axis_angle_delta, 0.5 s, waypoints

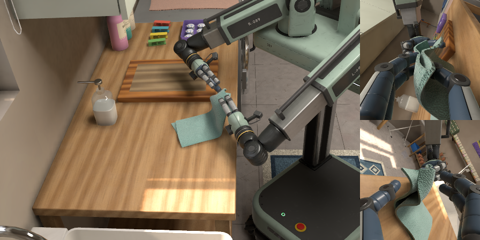R 414 -216 101, 16 97 -19, 51 9 86, 64, tips 0 -41 145, 12 40 146, -12 40 147. L 454 -136 103, -36 -92 12, -31 0 -95, 3, tips 0 13 146, 12 -7 148, -12 -8 147. Camera 1302 800 1051, -45 -64 -62, -77 63 -9

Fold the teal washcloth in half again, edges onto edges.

right position: 0.5 2.4 -0.7; rotation: 0.94 -0.20 -0.28 4.3; gripper: 6.4; thumb: 0.0 0.0 0.0; index: 0.0 0.0 0.0; middle: 0.0 0.0 0.0
left position: -0.1 0.1 0.1; rotation: -0.21 -0.97 -0.12 0.1; gripper: 0.0; thumb: 0.0 -1.4 -0.6; index: 0.0 1.1 -0.5; middle: 0.0 1.0 -0.5
